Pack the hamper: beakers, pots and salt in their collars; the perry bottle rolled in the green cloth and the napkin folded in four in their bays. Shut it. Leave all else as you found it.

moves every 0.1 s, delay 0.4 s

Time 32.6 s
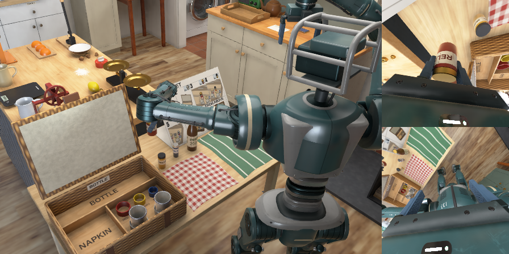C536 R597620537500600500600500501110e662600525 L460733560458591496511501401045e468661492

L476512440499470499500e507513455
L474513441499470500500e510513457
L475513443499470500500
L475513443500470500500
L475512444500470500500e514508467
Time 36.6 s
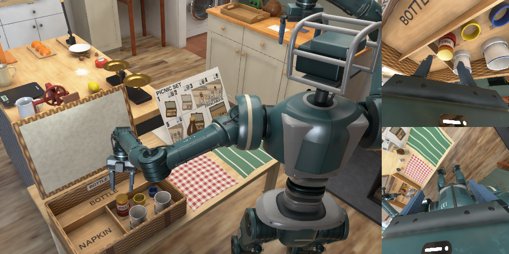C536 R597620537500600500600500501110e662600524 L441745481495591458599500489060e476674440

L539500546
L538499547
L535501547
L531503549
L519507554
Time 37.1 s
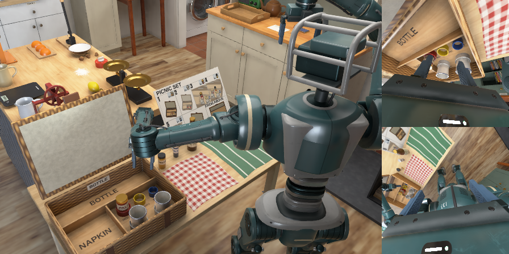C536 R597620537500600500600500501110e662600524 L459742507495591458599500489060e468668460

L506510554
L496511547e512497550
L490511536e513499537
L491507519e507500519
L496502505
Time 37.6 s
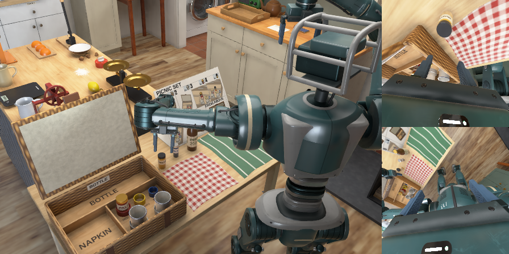C536 R597620537500600500600500501110e662600524 L476743534495590457599500489060e468663490

hold
hold
hold
hold
hold
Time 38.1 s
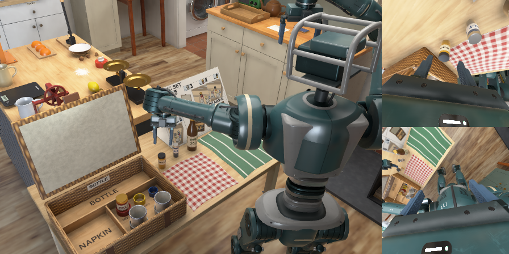C536 R597620537500600500600500501110e662600524 L474748550496590457599500489060e473662508

L499500499
hold
hold
hold
L498512491500500500506
Re500500500 L497525482e496511489
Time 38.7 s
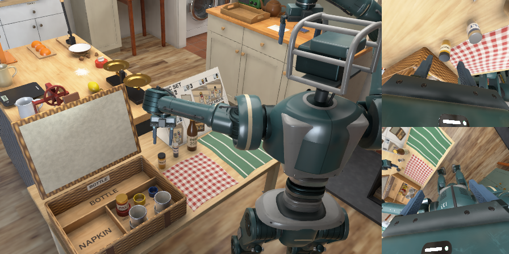C536 R597620537500600500600500501110e662600524 L474748550495591458599500489060e473662507

L496533479
L497534482
L498529486
L499520491
L500510495
L500503499
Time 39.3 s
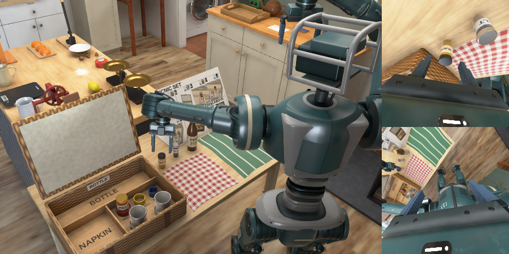C536 R597620537500600500600500501110e662600524 L472757544495590458599500489066e472666504

hold
L500500500
hold
hold
L500500500500500500461
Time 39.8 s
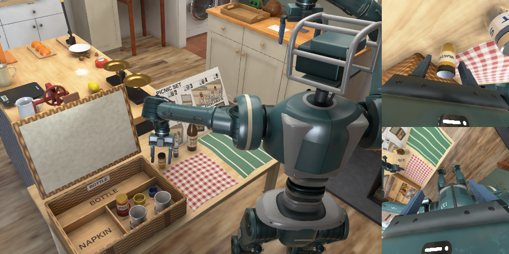C536 R597620537500600500600500501110e662600524 L472766539496591458599500489066e472669504

hold
hold
hold
hold
hold
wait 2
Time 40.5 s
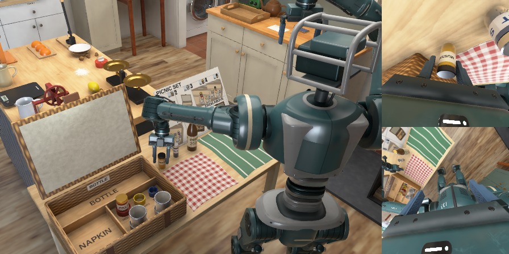C536 R597620537500600500600500501110e662600524 L472766539496591458599500489038e472669504

L500492499
L501478498
L502464495500500500490
L502452488
L501448477
L499454466
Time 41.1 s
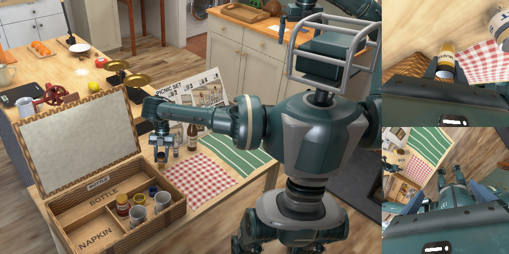C536 R597620537500600500600500501110e662600524 L472764539495591458599500489035e472668503

L496465456
L492478448
L487488444e507509440
L483495443e512510441
L479504446e515508449
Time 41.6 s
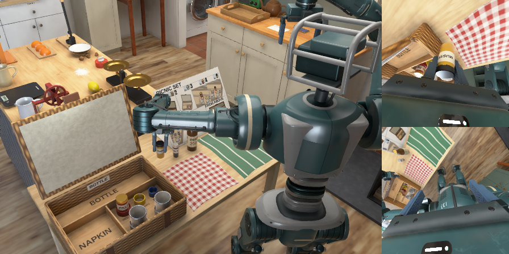C536 R597620537500600500600500501110e662600524 L472739527495591459599501489035e467664483

L473513451e515502459
L471523458e512501472
L474530468e507500485
L482533480e501500498
L491532491e497502507
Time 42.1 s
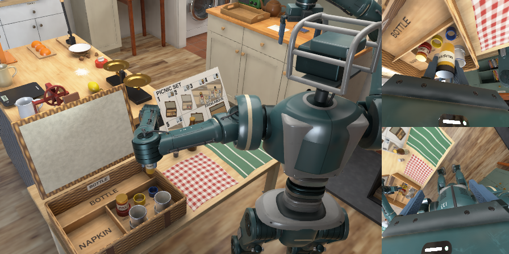C536 R597620537500600500600500501110e662600524 L463736497495591458599500489035e471668450

L497523498e497503507
L499510501
L500502501
hold
hold
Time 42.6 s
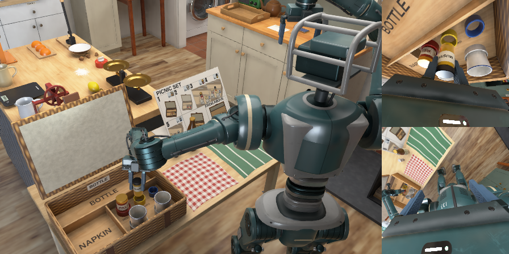C536 R597620537500600500600500501110e662600524 L453753485496591458599500489035e474668444

hold
hold
L501500500
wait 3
L501501500
L501504499
L500511499
L499518500
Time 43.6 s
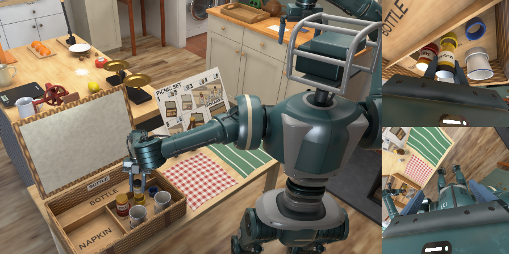C536 R597620537500600500600500501110e662600524 L453754485496591458599500489035e473668444

L500521501
L500519501e494496515
L500511500e495493512
L500503500e498497505
Le500501500
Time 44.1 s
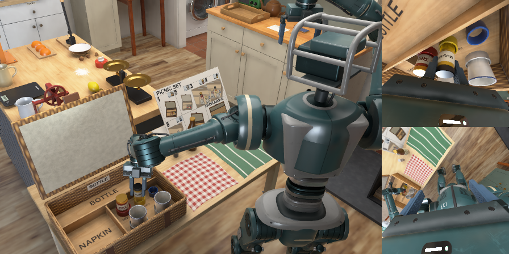C536 R597620537500600500600500501110e662600524 L453761485496591458599499489035e472669448

L500502500500500500500
hold
L500503500500500500515
hold
hold
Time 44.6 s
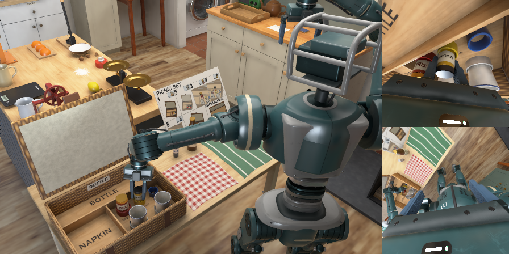C536 R597620537499600500600501501110e662600524 L453763485496591458599500489035e471667451

hold
L500496500
L500483500
L501470501
L503460507502500500500e508498480
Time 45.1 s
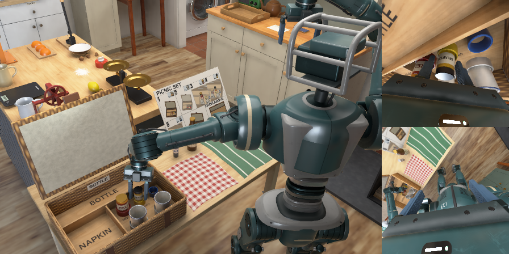C536 R597620537500600500600500501110e662600524 L453764485496591458599500489050e471667452

L505456517504499499500e507499483
L511466534508497499500e501503498
L518480548511496499500e496505509
L523492554513496499500e493505518
L527500556513497499500e491503524
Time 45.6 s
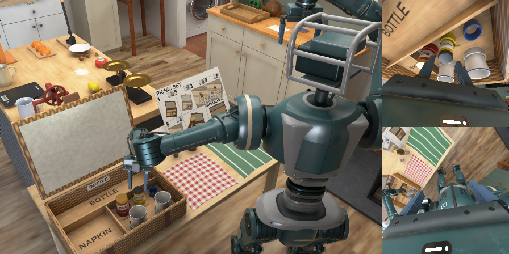C536 R597620537500600500600500501110e662600524 L454747489496592461599500490050e474666444

L529504555513497499500e491502527
L529505555513496499500
L528505555513496500500
L528504555513496500500
L528504555513497500500
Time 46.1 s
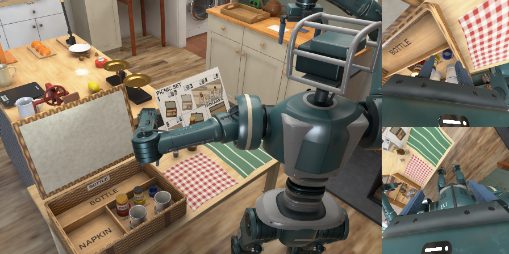C536 R597620537500600500600500501110e662600525 L466743514499598481600500495050e471668451

L528504554513497500500
L525503549513497500500
L521503541511497500500
L512502524506498500500
L504500508
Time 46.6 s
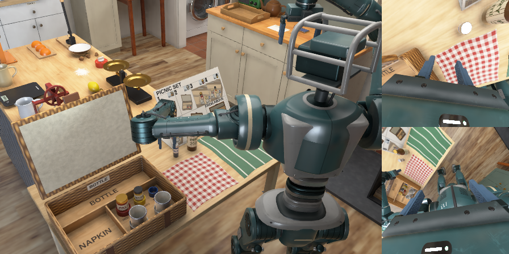C536 R597620537500600500600500501110e662600524 L483746547499600507600500503050e466665475

L500500501501500500500
hold
L500502500500500500507
L499513504
L498526508
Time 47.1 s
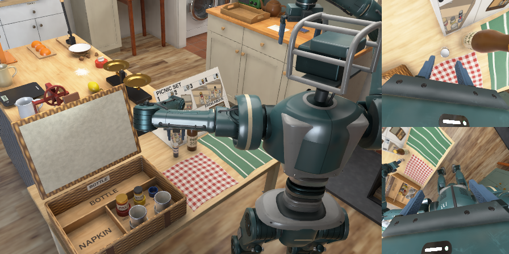C536 R597620537500600500600500501110e662600524 L489746559499599517600500506050e467663484

L498533509
L498535508
L499530506
L500522504
L500511502
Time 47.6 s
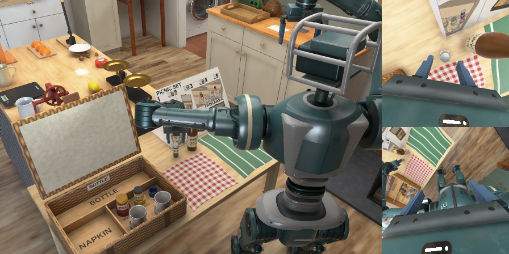C536 R597620537500600500600500501110e662600524 L489754561499599517600500506057e467664488

hold
L500500500
hold
L500500500500500500461
hold
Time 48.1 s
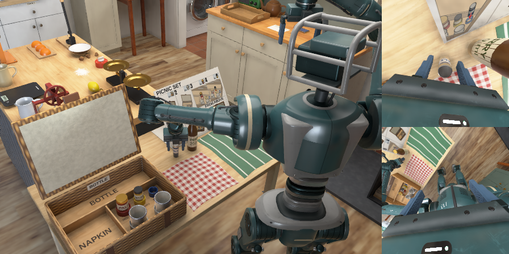C536 R597620537500600500600500501110e662600524 L488766563499599517600500506057e470666498

hold
hold
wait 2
L499497500
L498485497500501500500
L495473491498502500500
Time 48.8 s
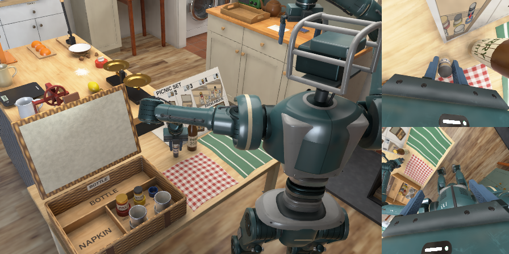C536 R597620537500600500600500501110e662600524 L488766563499599517600500506027e470666498

L486467476494504500500
L478467461490506500500
L474468454489508500500
L472470453488508500500
L471470453487508500500
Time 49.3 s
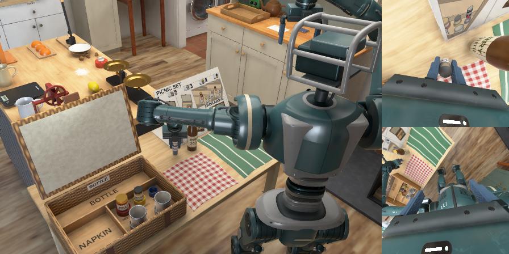C536 R597620537500600500600500501110e662600524 L486758560499599515600500504027e467664488

L472472452488508501500
L476477449492505501500
L481485446498501500500e513505448
L490501446507494500500e524510433
L499517449515488499500
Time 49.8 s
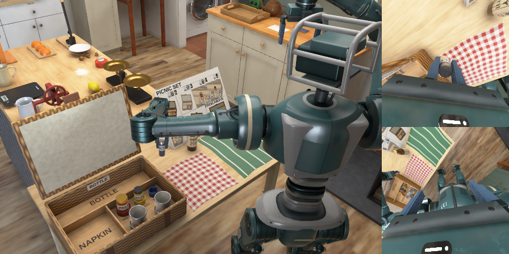C536 R597620537500600500600500501110e662600525 L473742538500600496600500491027e467665469

L505528459518488499500
L505534469515489500500
L503534483509493501500e517503480
L501530494e501498498
L500518498e496498504
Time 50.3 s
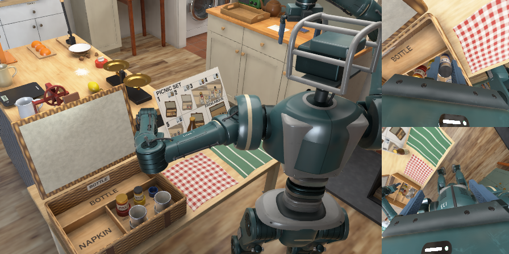C536 R597619537500600500600500501110e662600524 L465739510500600502600500496027e478668436

hold
L500500499500500500500
hold
L500500500
L500502501
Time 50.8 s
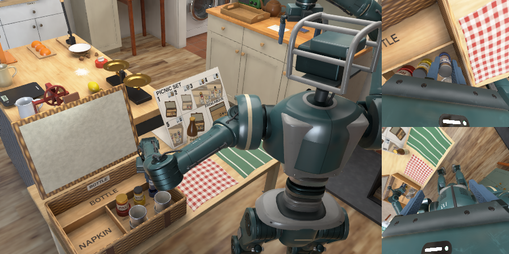C536 R597620537500600500600500501110e662600525 L467755501499598517600500506027e486670426

L500504501
L500510501
L500517500
L500520500
L500518501
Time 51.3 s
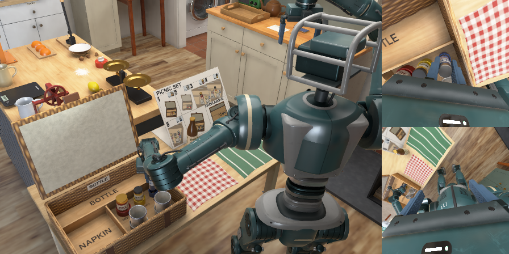C536 R597620537500600500600500501110e662600524 L467755501499599517600500506027e486670426

L500510501
hold
L499505501
hold
L499505501500500500514
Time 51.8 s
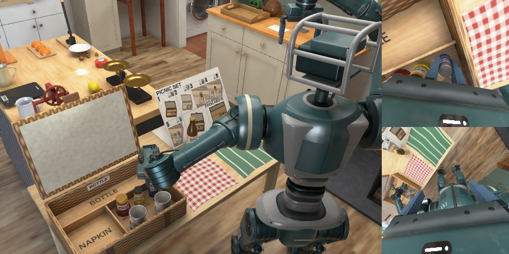C536 R597620537500600500600500501110e662600524 L467763501499599517600500506027e483672429

Le501504499
hold
hold
L501499499
Le494487505
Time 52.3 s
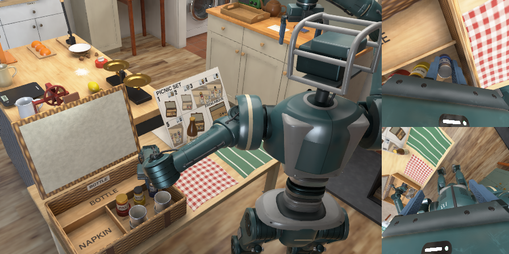C536 R597620537499600500600501501110e662600525 L467764501499599517600500506033e483671429

Le488476512
L500499501e487474515
L499499501e488476516
Le490478517
Le490478519
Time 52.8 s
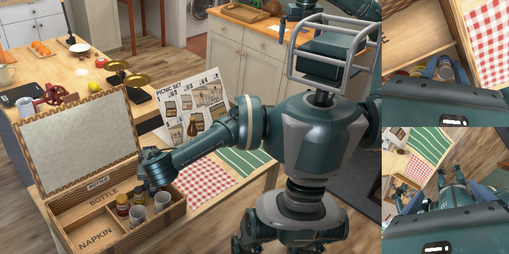C536 R597620537500600500600500501110e662600524 L467765501499599517600500506041e482670430

Le491481520
L500500501e493483517
Le493484519
Le494484519
Le495486518
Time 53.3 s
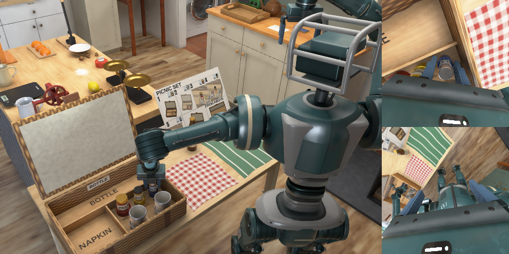C536 R597620537500600500600500501110e662600525 L467765501499599517600500506041e476657440

L500500501e496488517
L500499501501500501500e497488517
Le498489515
Le498491515
Le497491518
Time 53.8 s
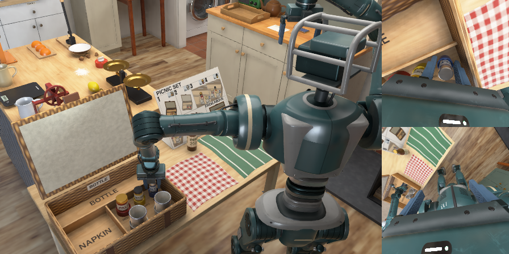C536 R597620537500600500600500501110e662600524 L467765501499599517600500507041e472649450

Le498492517
L500500501e499493515
Le499494516
L500500500500501500500e499494516
Le499496515
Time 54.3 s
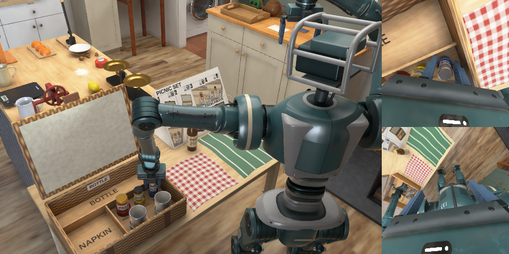C536 R597619537500600500600500501110e662600524 L467764501499598517600500507041e471643459

Le500495514
hold
Le500497512
hold
L501500500
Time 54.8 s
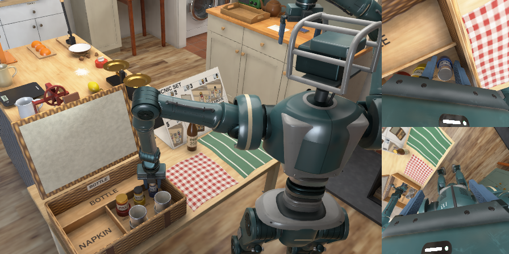C536 R597620537500600500600500501110e662600524 L467765501499598517600500506041e470639468

L501500501500500499500e501498509
Le501497512
hold
L500500500e500499503
Le500499504
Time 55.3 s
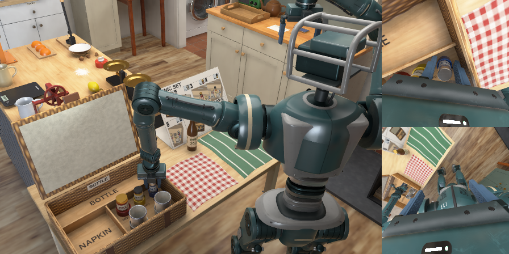C536 R597620537500600500600500501110e662600525 L467764501499598517600500506041e470638472

hold
L500499500
L500487500
L500472500
L503460503502500500500
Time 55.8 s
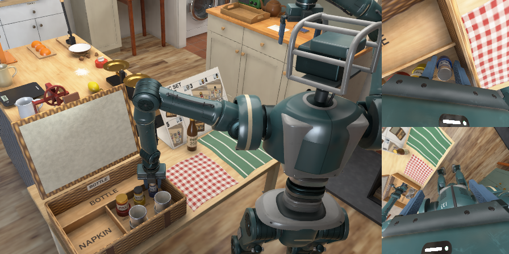C536 R597620537500600500600500501110e662600524 L467765501499599517600500506041e471637476

L506453508505501500500e523458496
L513456520511502500500e520467474
L521464531517503500500
L527478540520504501500
L531491544519504500500
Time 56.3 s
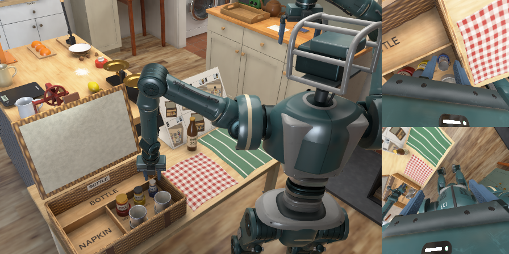C536 R597620537500600500600500501110e662600524 L468751502499598520600500506041e475626479

L533498546518504499500e486547462
L534499548519503500500e484553474
L535499550520503500500e483556488
L535499550520504499500e484555504
L531505544519504499500e485549513
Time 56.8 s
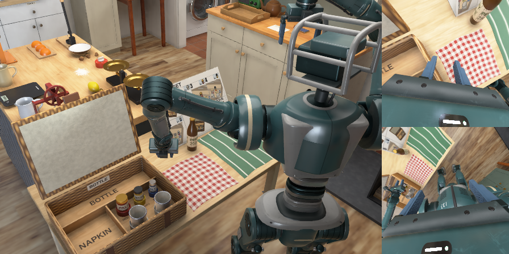C536 R597620537500600500600500501110e662600524 L483737525501585553600500499041e478629452

L524513534518503499500e488545520
Re500499499 L519518528516503500500e490536531
L515522523515503500500e491523546
L512526517513503499500e493515558
L509520509509502499500
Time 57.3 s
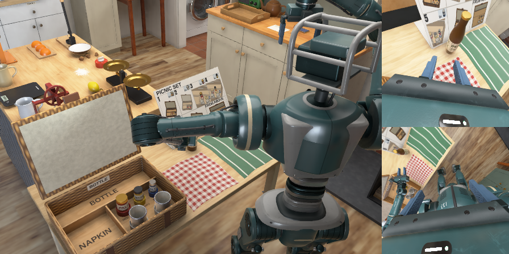C536 R597620537500600500600500501110e662600524 L499738548505562578600500493041e471653453

L505507503504501499500
hold
hold
L500501507500500500540
L500502514500500500540
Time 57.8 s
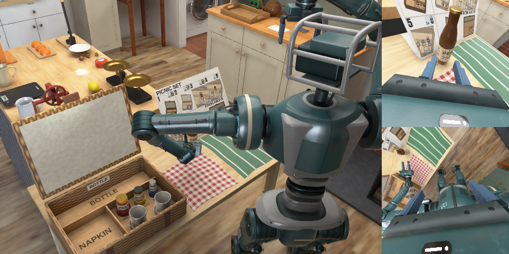C536 R597620537500600500600500501110e662600524 L506749558510542590599500489041e467666477

L501503516500500500540
L501503516
L501503517
L502505519e503508513
L503510527
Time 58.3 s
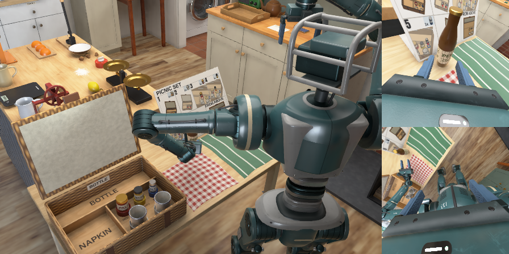C536 R597620537500600500600500501110e662600524 L507750562510542590599500489062e467667481

L503515533
L503513531
L503510521
L501504510
hold
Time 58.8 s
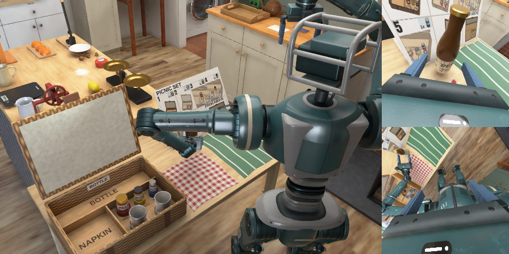C536 R597620537500600500600500501110e662599524 L508753574510542590599500489084e468671489

L500500500
hold
L500500500500500500460
L500500500500500500460
L500500500500500500460
L500500500500500500460
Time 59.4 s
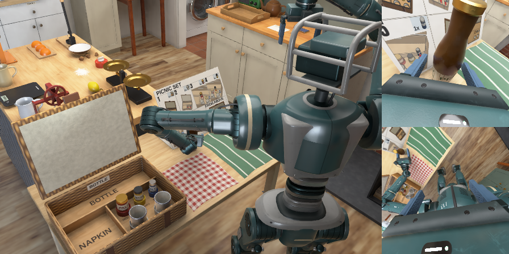C536 R597620537500600500600500501110e662599524 L508757581510542590599500489084e471675497

L500500500500500500467
hold
L501498500499500500500
L506488499496502501500
L512478499493504501500
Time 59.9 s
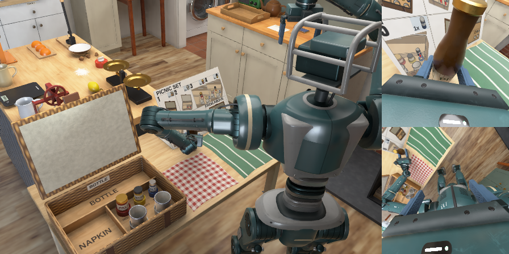C536 R597620537500600500600500501110e662600524 L508757581510542590599500489053e471675497

L520483499488506502500
L527494497484508503500
L531499497482510503500e504483521
L532501496481511504500e508477532
L532501496481511505500
